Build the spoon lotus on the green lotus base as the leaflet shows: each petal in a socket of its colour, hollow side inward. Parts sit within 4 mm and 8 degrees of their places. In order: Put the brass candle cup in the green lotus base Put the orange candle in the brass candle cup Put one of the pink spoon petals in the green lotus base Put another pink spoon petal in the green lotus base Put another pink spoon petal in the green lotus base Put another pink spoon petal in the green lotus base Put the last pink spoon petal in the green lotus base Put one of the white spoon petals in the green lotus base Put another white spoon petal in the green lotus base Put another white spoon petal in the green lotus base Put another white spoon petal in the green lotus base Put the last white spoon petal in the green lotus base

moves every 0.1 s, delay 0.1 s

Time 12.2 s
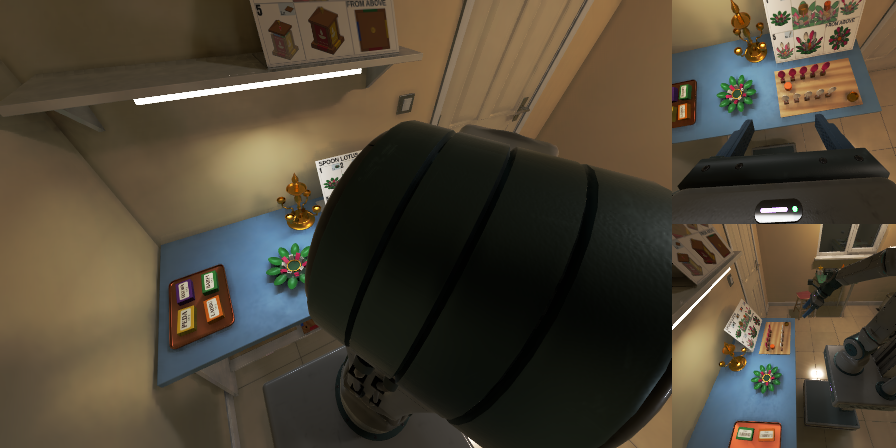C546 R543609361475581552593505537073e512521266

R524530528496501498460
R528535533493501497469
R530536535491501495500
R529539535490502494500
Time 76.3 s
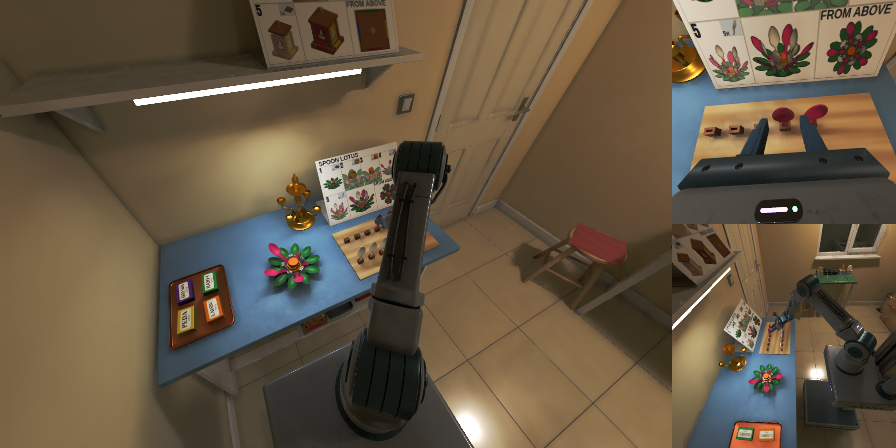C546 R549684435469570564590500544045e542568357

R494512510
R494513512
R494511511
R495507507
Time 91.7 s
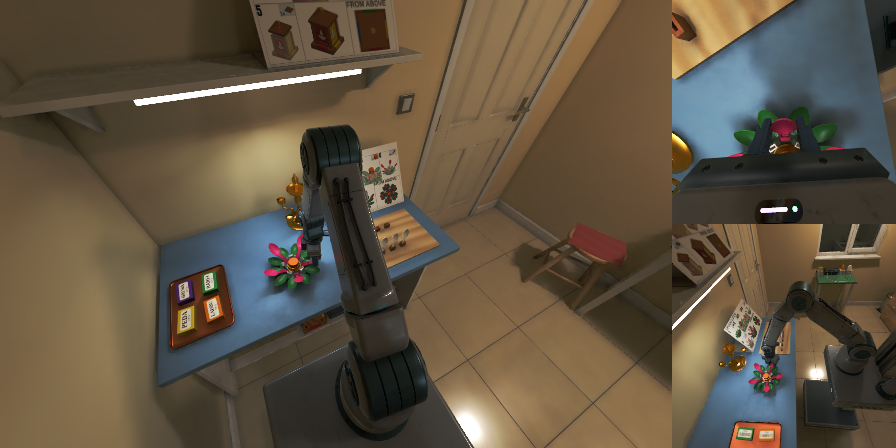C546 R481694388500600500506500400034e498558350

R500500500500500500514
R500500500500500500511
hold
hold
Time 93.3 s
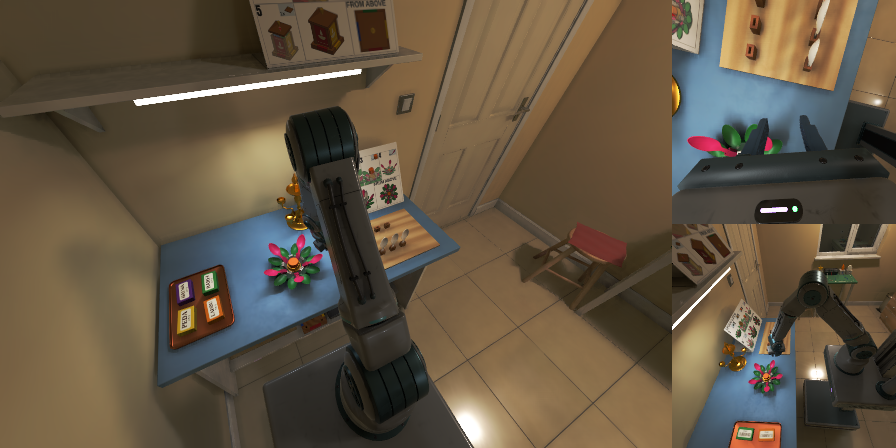C546 R499681388519596520572500431045e495546337

R523500501511468493500e442513478
R521500500511468495500e430528480
R520499502513467495500e434540489
R520499503513466497500e452545504
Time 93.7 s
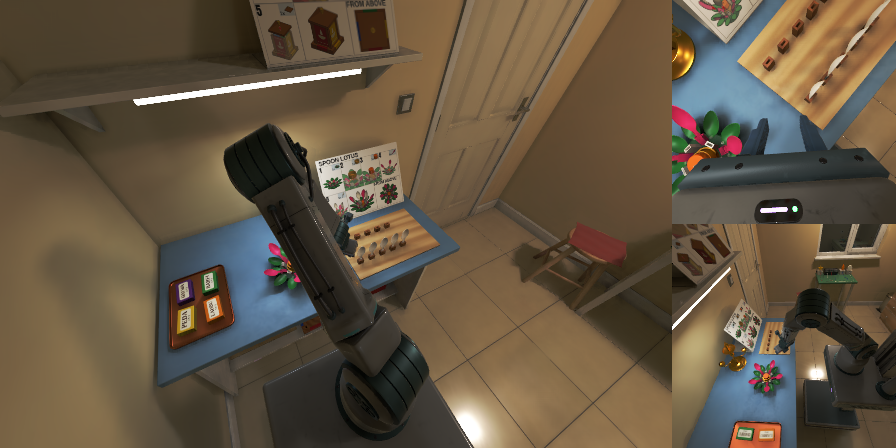C546 R508680388512590542596501471045e475550330

R521497504515467498500e476543519
R521498502514467501500e499540535
R521499500514467502500
R526502500511472503500
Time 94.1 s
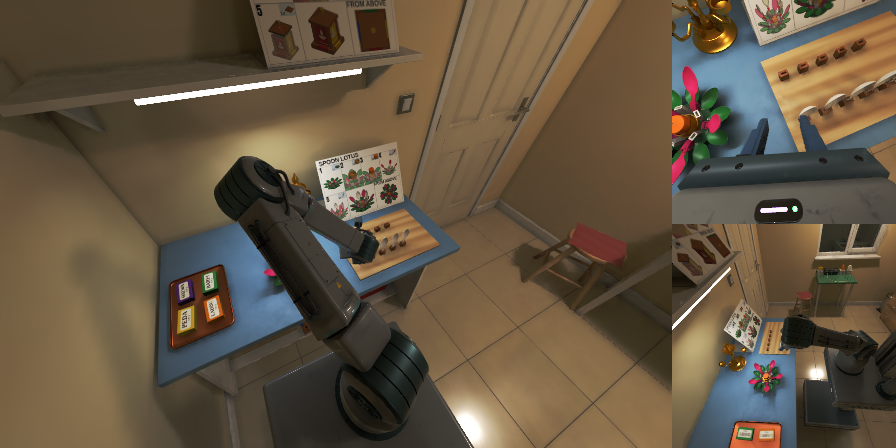C546 R516680389489580559598500518045e463567336

R530505500508479503500
R524508503505488503500
R513511505502495502500
R503509506
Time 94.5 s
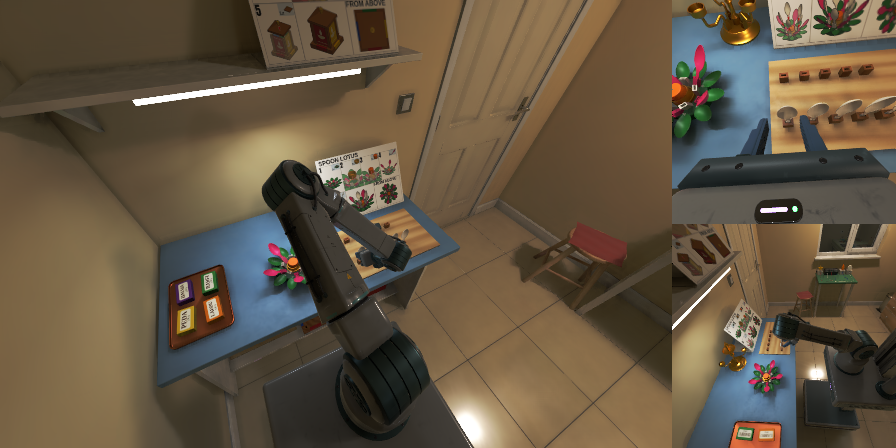C546 R526682389471573562590500543045e476580354

R500505504
R500502502
R500501501
hold
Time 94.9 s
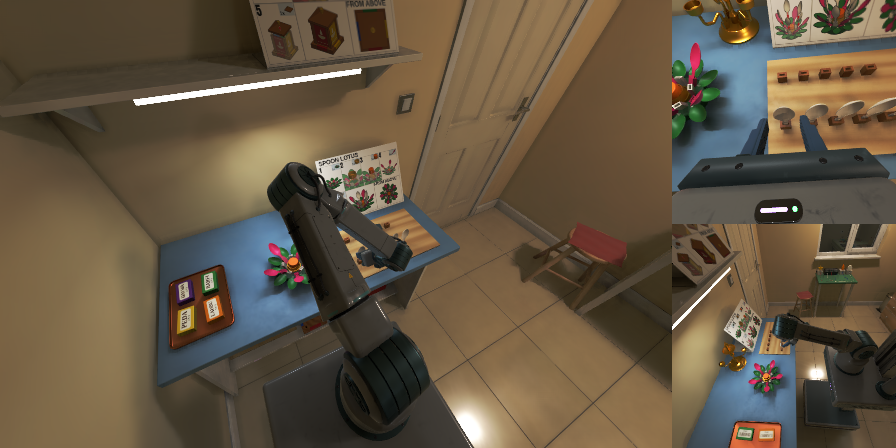C546 R526684391470573561590500544045e478583356

hold
hold
R499504504
R497508507
R495512510500499500500
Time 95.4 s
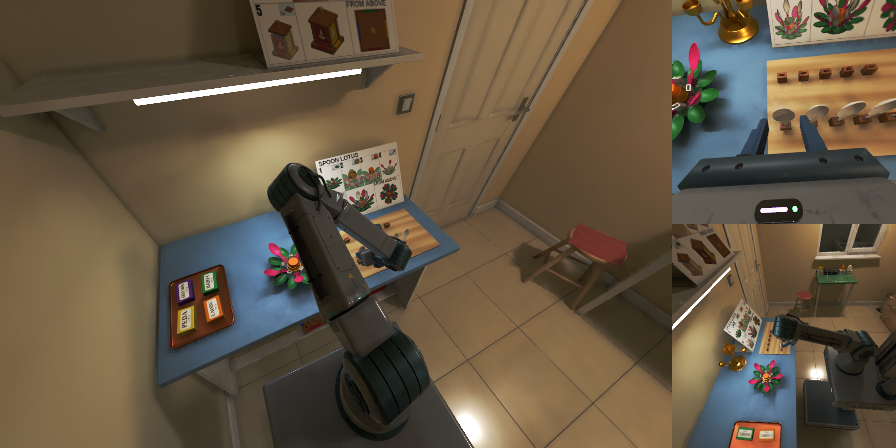C546 R526685392470573561590500543045e478583356

R494513510
R495512509
R497508507
R498504504
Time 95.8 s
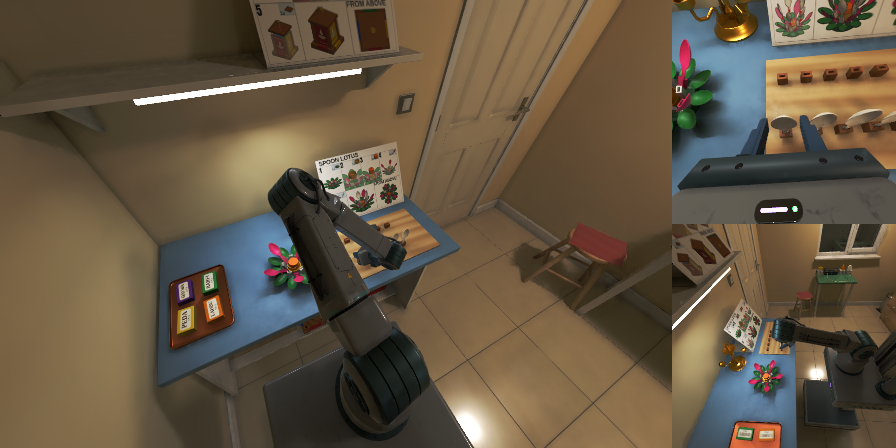C546 R524690396470573561590500544045e477587357

R499502503
hold
hold
R500499500500500500460
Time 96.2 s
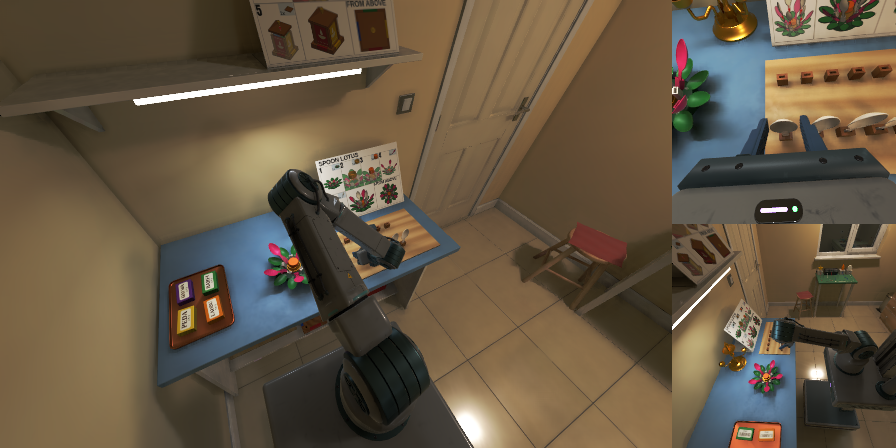C546 R524691397470573561590500544045e477588358

R500499500500500500460
R500500500500500500460
R500500500500500500490
R500499500500500500490
R499491500500500500490
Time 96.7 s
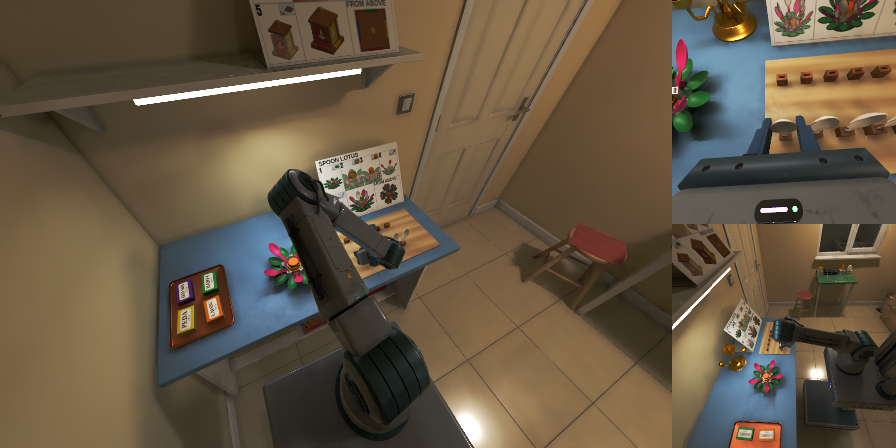C546 R524691397470573561590500544034e477588358

R498480501
R496467502500498500500
R492459501499495500500
R482458499497490499500e490463474
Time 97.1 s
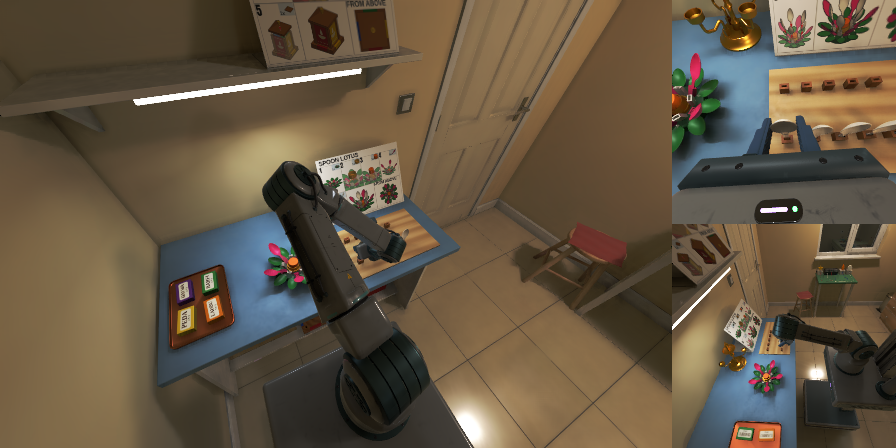C546 R522681397469573561589500546034e476581354

R471461496496485498500e485466470
R462470494496481497500
R458479493496480497500
R455489493497481497500
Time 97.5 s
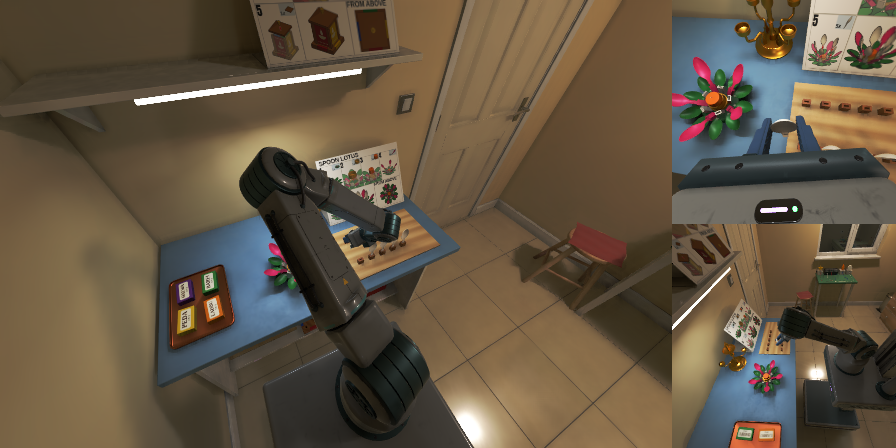C546 R510667395459577549577500564034e471567343

R454496493497481496500e480495478
R454503493497481496500e479502482
R454507494497480496500e480505485
R455510494497480496500e482507486
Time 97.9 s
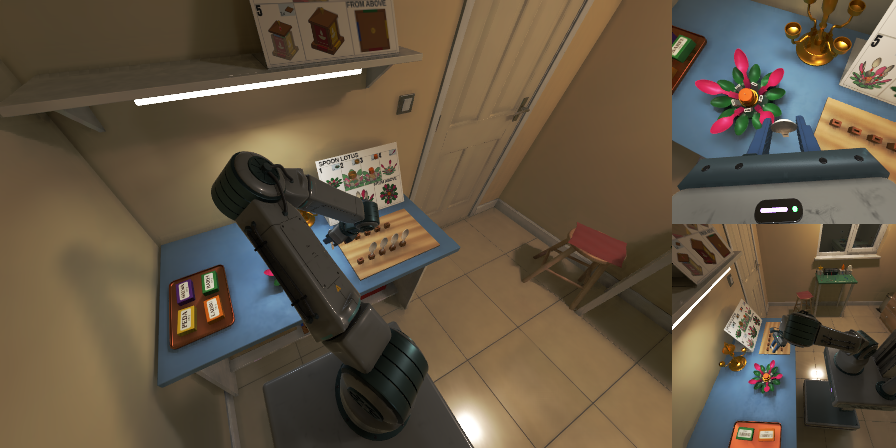C546 R491666393453582533557500582034e464564333

R456511493497481496500e482509487
R456512493498481496500e482510487
R456511494499481496500e482510487
R457511494499481495500
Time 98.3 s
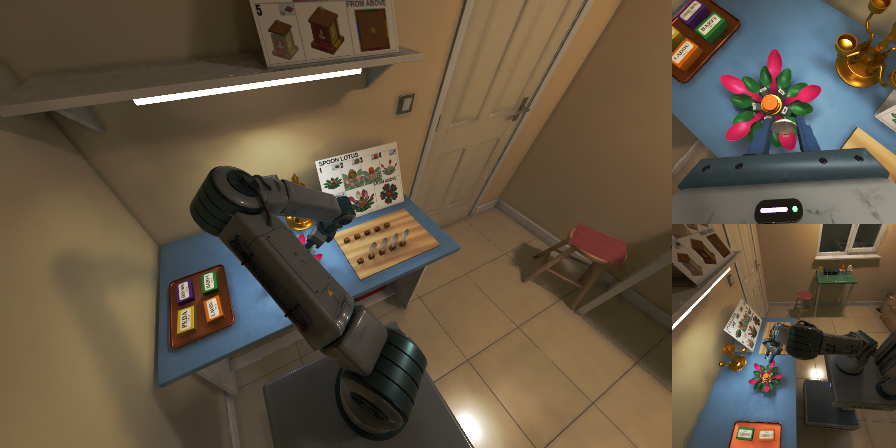C546 R473670390451585516531500595034e456567328

R458510494499481495500
R457512493499481495500
R457513493500482496500e483515487
R458514495500487497500
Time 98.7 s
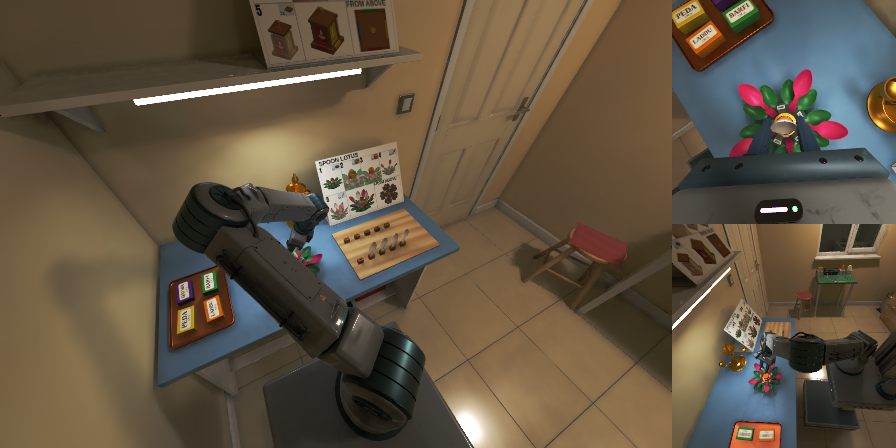C546 R455675387455589502505500600034e449571323

R462514496500492498500
R474514498
R487514499
R496510499
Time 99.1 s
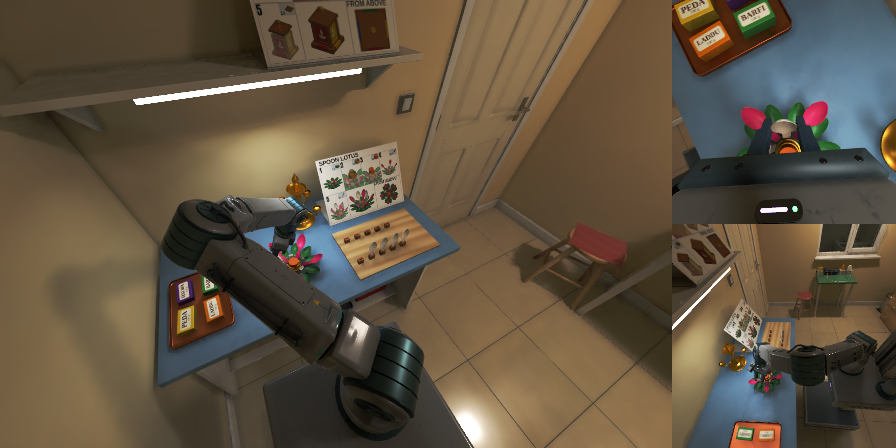C546 R442681386457590497494500600034e444577319

R500506500
hold
R502501501
hold
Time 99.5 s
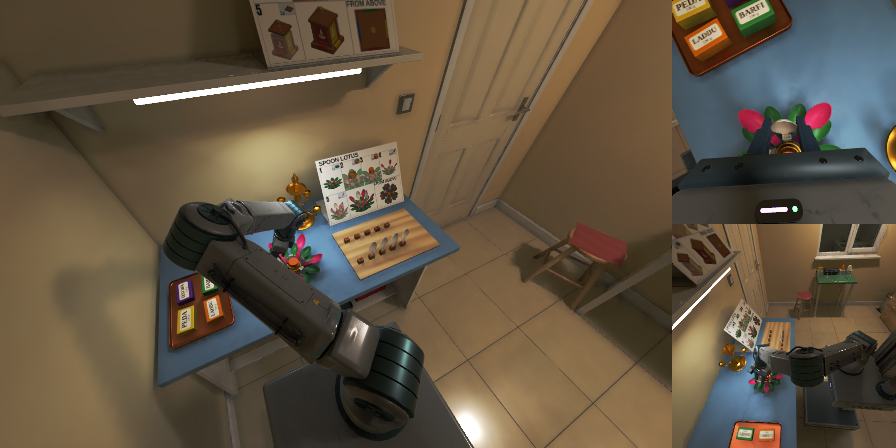C546 R441683385457590498494500600034e443579319

hold
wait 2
R500501501
R500503502
R500504502
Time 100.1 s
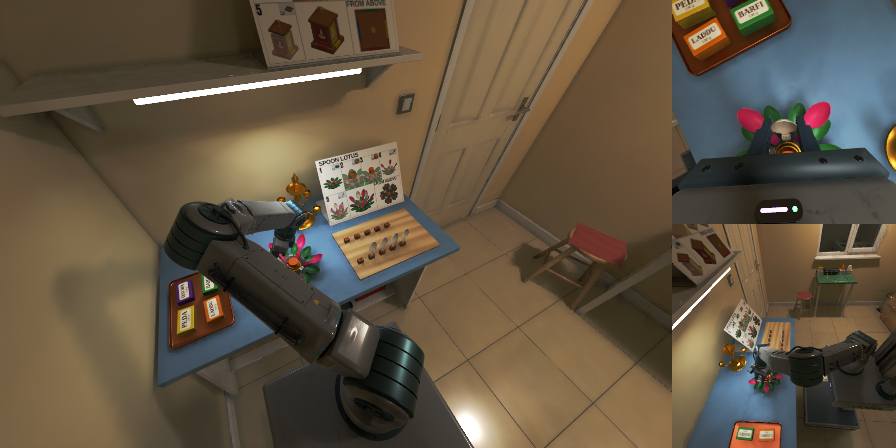C546 R441683386457590498495500600034e443579320

R500505501500499500500
R501505500
R502505500500500500500
R502506501
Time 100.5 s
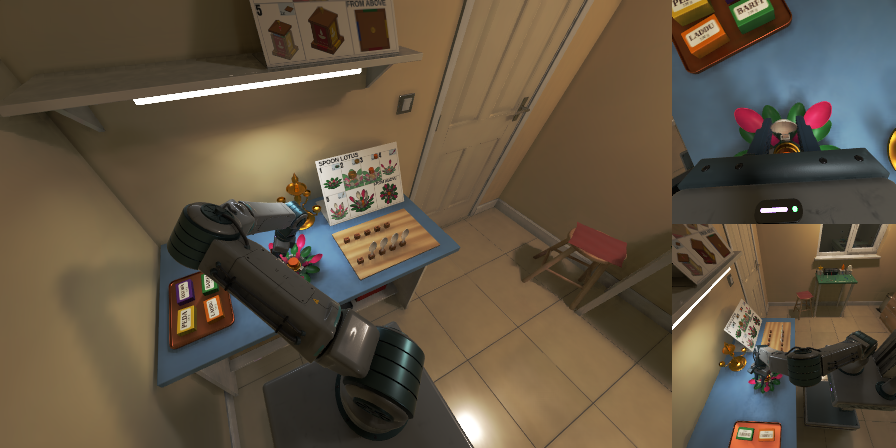C546 R441685386457590497494500600034e443580321

R500500501500500500500
hold
hold
hold
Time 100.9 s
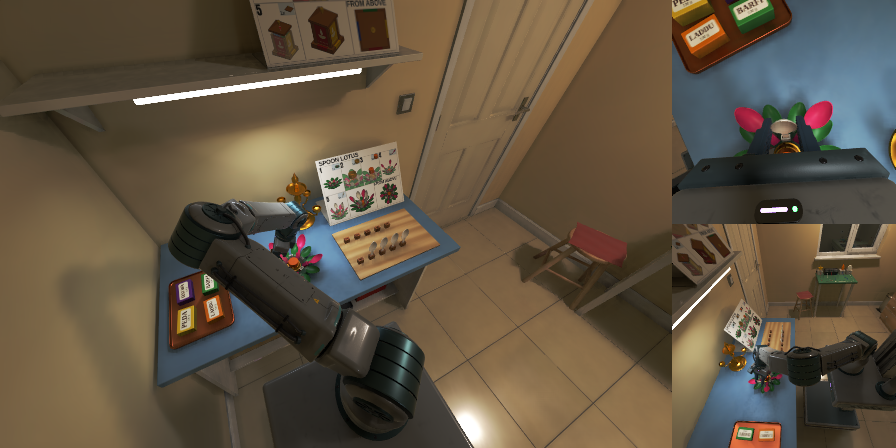C546 R441685386457590497494501600034e444580321

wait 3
R500499500501500500500
R500498500
hold
R499499499
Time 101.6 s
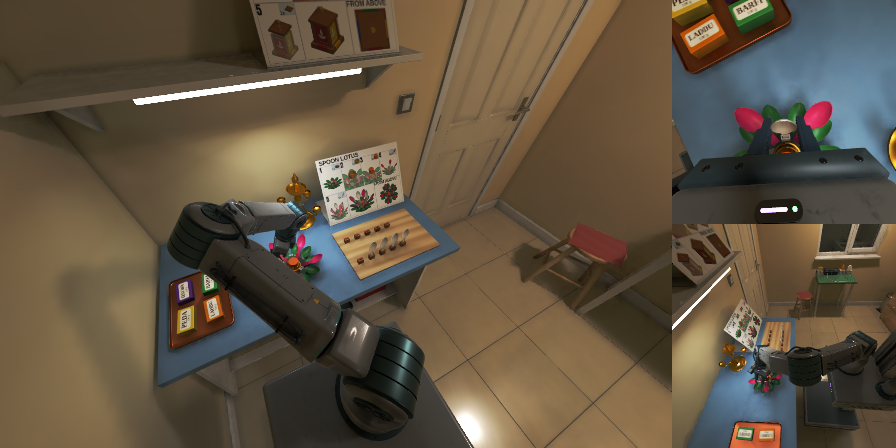C546 R442685386457590497494500600034e444580321

R499501499
R500502499
R502504500
R503505500500500501500
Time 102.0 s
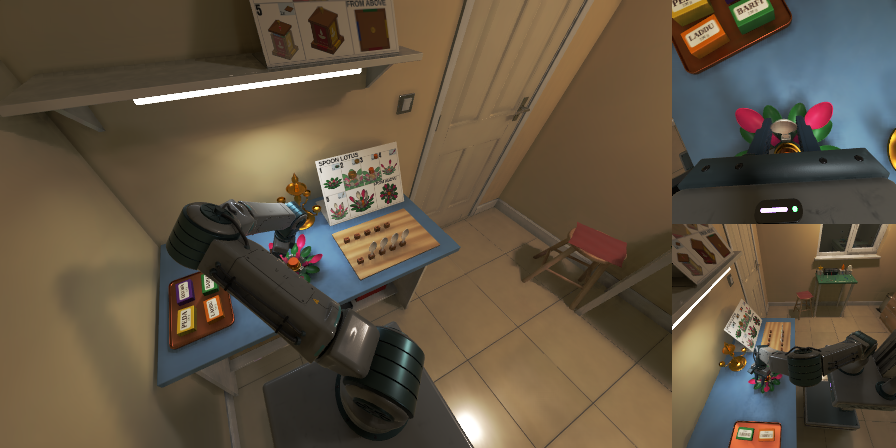C546 R441685386457590497494500600034e443580321

R502505500
R502504500
R502505500
R502505500
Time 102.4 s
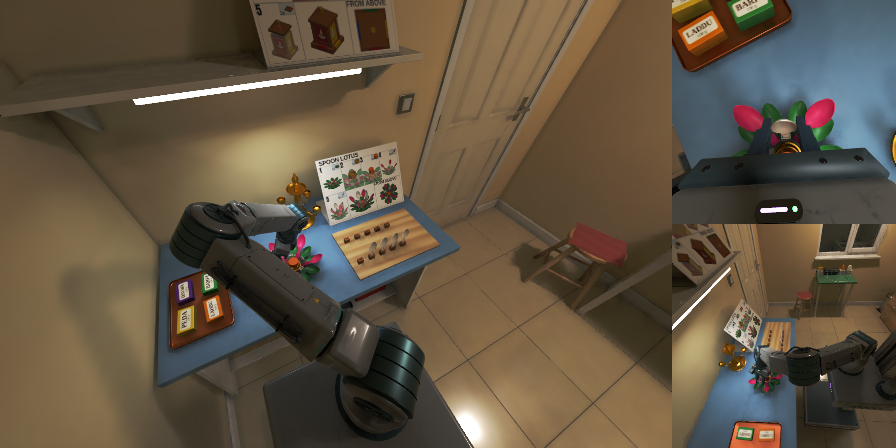C546 R442687386456590497494500600034e444581322

R502505500
R502505501
R501504501
R500500500
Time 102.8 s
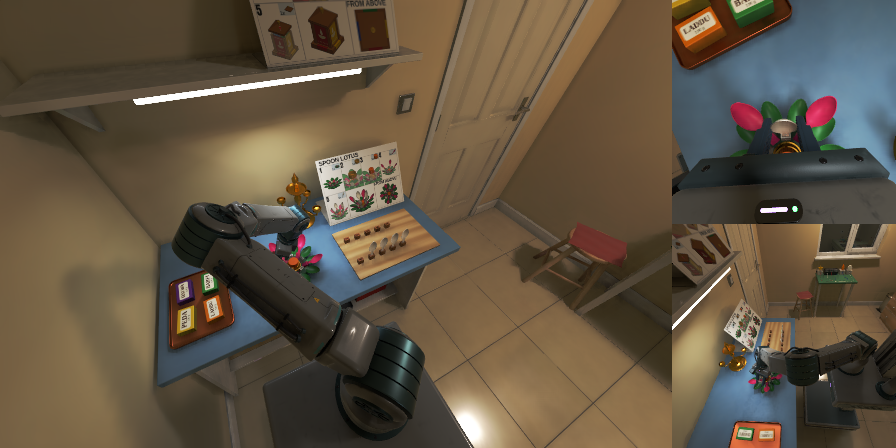C546 R443689386456590497494500600034e444582323

hold
hold
hold
hold
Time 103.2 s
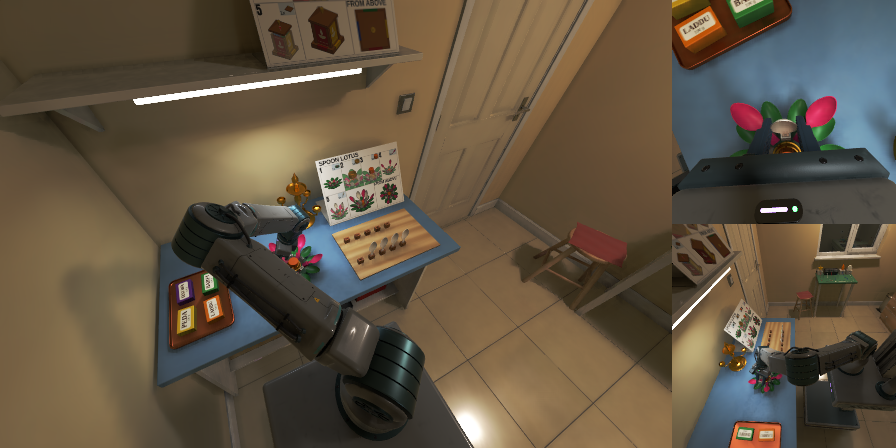C546 R443689386456590498494500600034e444582323

hold
R500500500500500500515
R500500500500500500511
hold
hold
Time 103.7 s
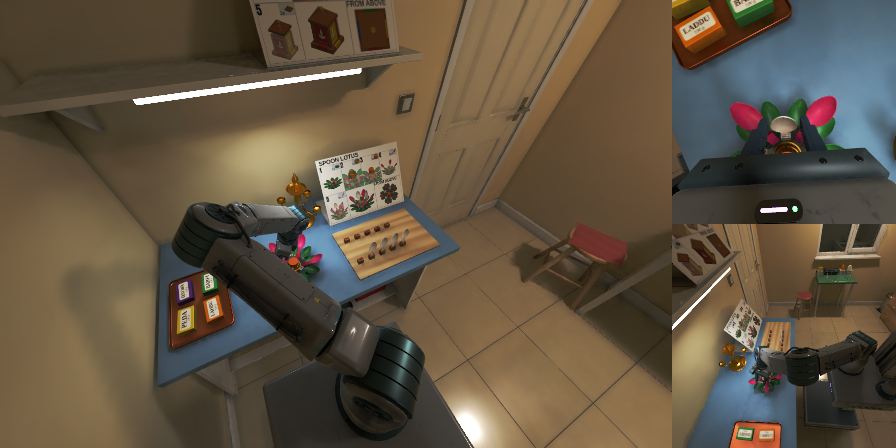C546 R443689386456590497494500600045e444582323

hold
R500494500
R500485500
R508477500500501500500
R520475500500503501500
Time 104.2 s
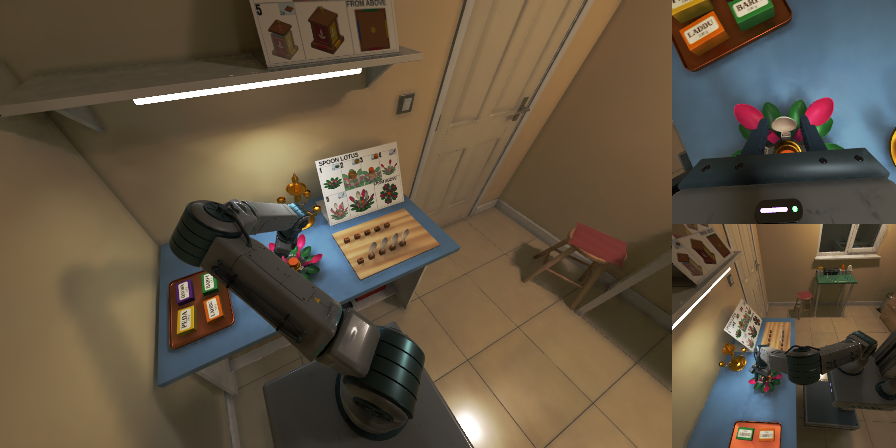C546 R443685386456590497494500600045e444580322

R536480501500508502500e512483505
R547487502500514503500e514487511
R550493502500518504500e516490515
R548497503500519505500e517492517
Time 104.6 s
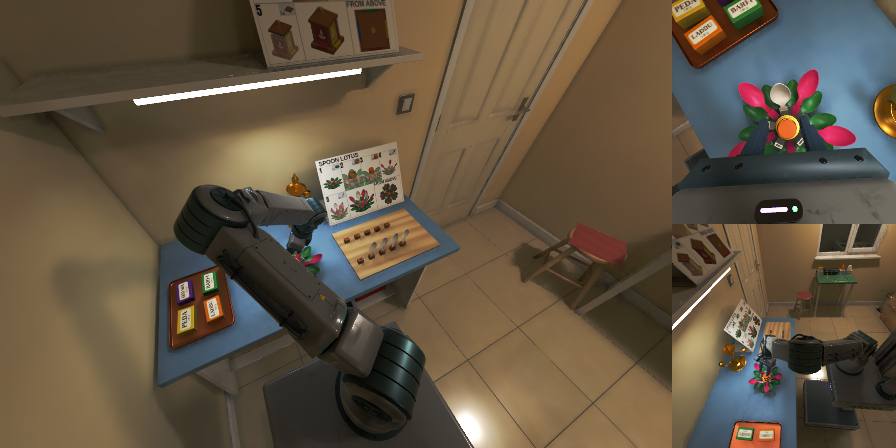C546 R458678386453588504508500600045e449573323

R545499504501519505500e517495518
R544500504501520505500e516497518
R544500504502520505500e516498519
R545499505502520504500e518499519
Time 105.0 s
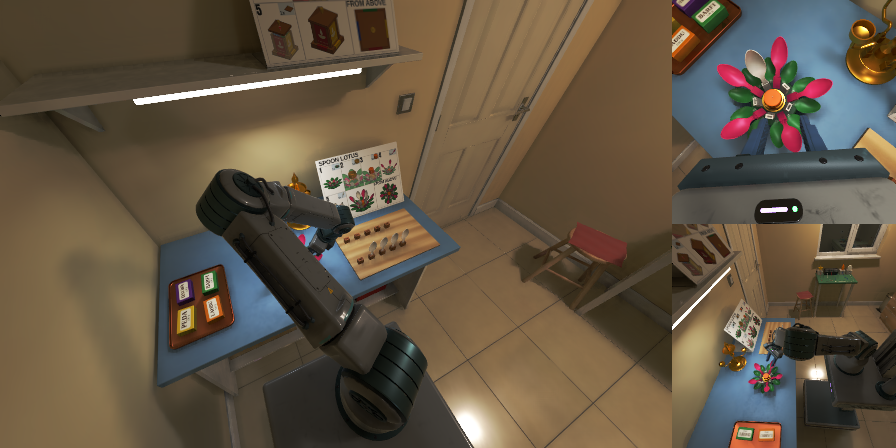C546 R477677388450585519536500593045e456570331

R545500505502519504500e519501520
R545501503502519504500e519503520
R545501503503520504500e520504521
R547501504503520504500e521504522
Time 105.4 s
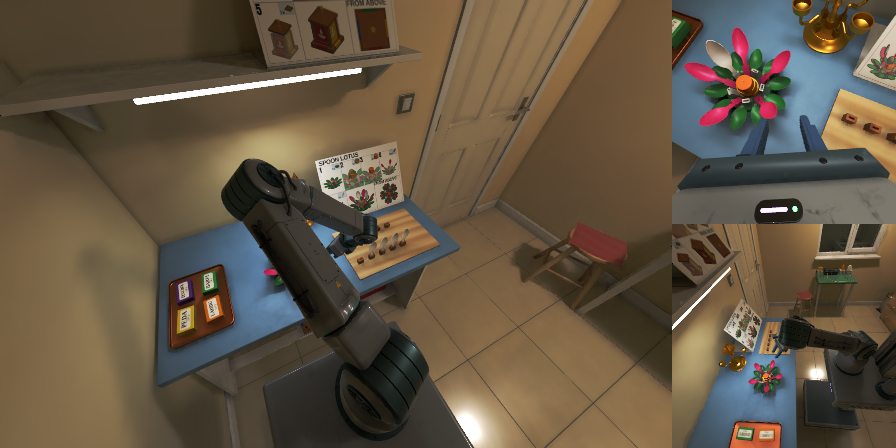C546 R495677389453581535560500580045e464570339

R548502504504520503500e523506522
R548503504504519503500e524508522
R549503504504519503500e526509522
R551503505504519503500e528511523
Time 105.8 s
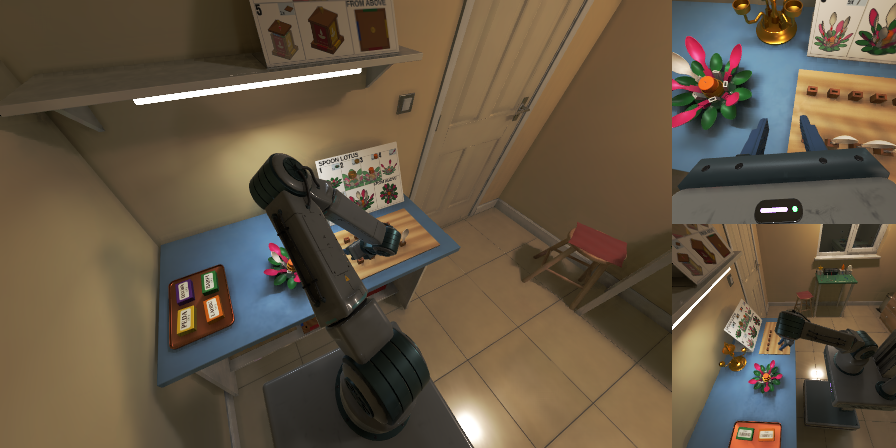C546 R515678391461576552580500560045e473573348

R551505506503515502500
R548506506502509501500
R536509507501504500500
R520511508
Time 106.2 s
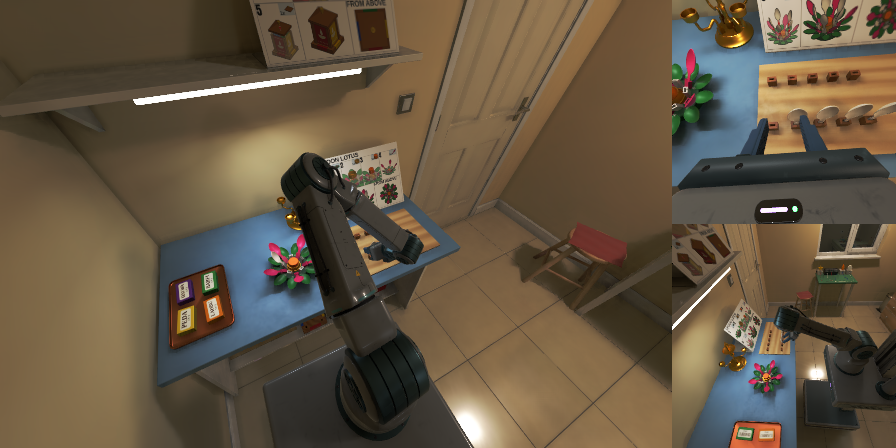C546 R535680394470573561590500544045e486578358

R506510507
R499506505
hold
R498501501
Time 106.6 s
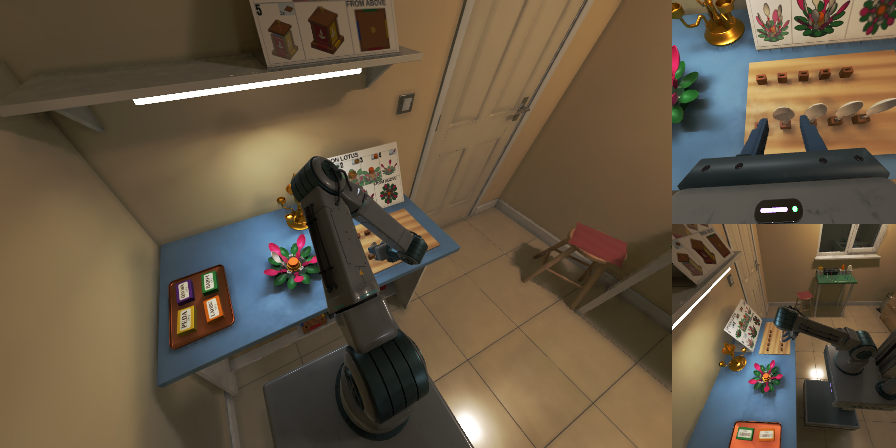C546 R538683396470573561590500544045e490582361

hold
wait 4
R500499500
hold
hold
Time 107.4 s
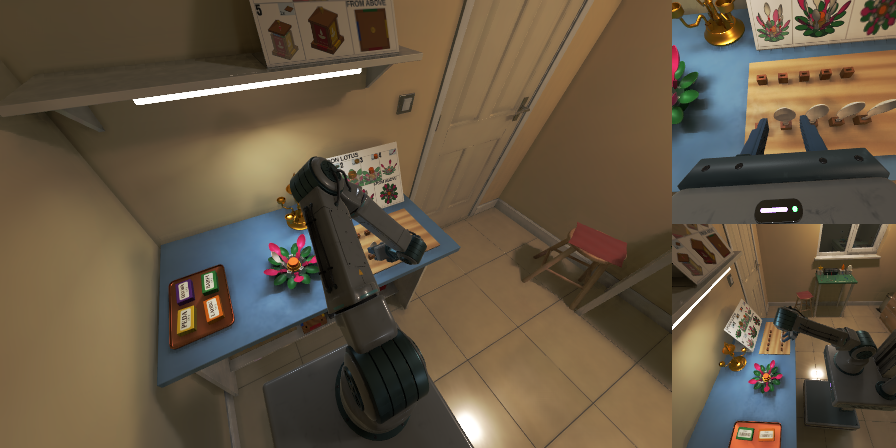C546 R538684397470573561590500544045e490582361

hold
R499504504
R498508507
R497512511
R496514511
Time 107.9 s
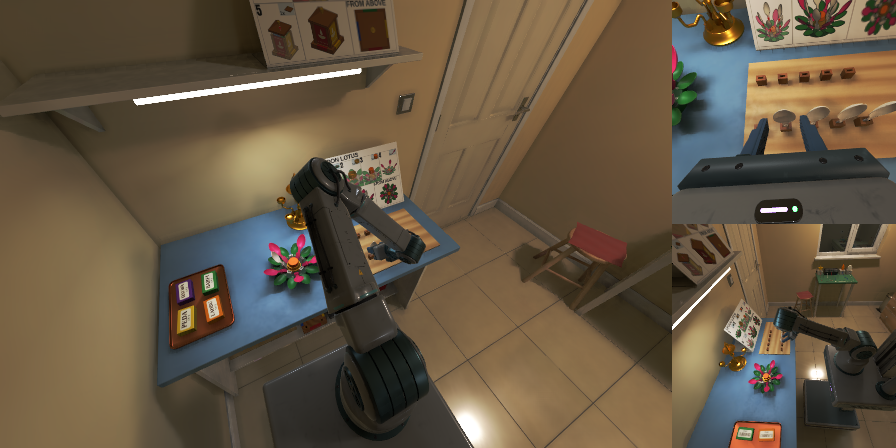C546 R537685398470573561590500544045e490583362

R496512509
R497508506
R498504504
R498503501500500500460
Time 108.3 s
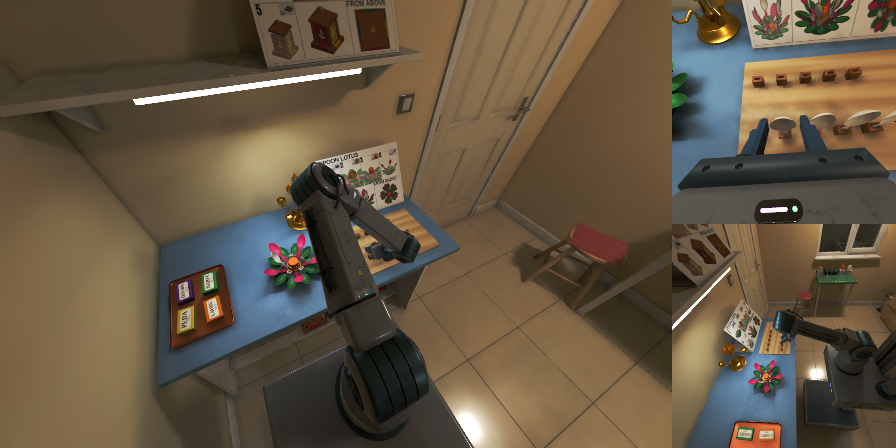C546 R536690402470573561590500544045e489587363

R499501500500500500460
R500500500500500500464
hold
R500499500
R500491500
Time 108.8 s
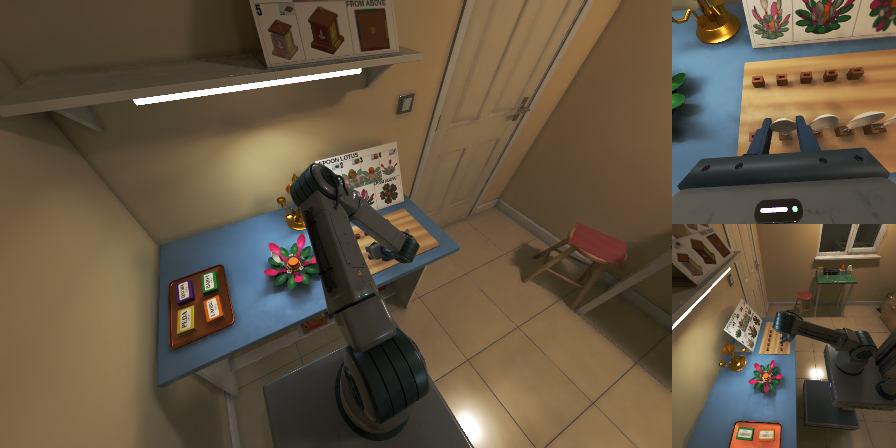C546 R535690402470573561590500544034e489588363

R499481501500499500500
R495468499499495500500e494477489
R489459497499490500500
R478457495498480499500
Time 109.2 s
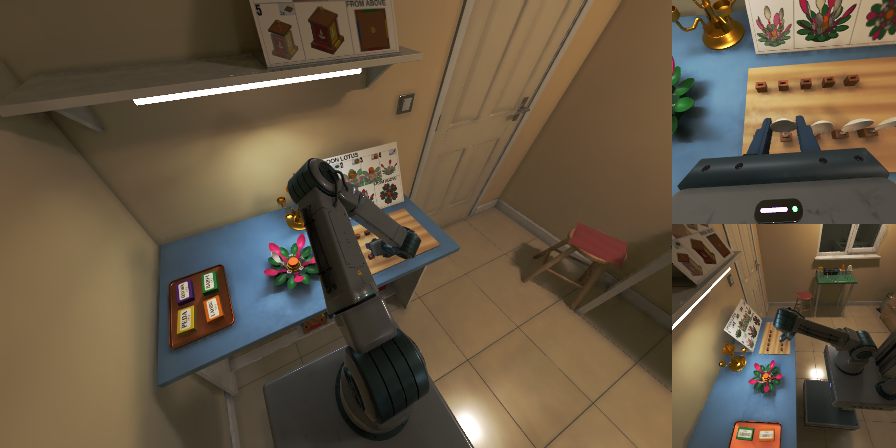C546 R535683402468573560589500546034e488582360

R469462492497471498500
R465473488497466497500
R463484484497465497500
R462492483497464496500e484499491
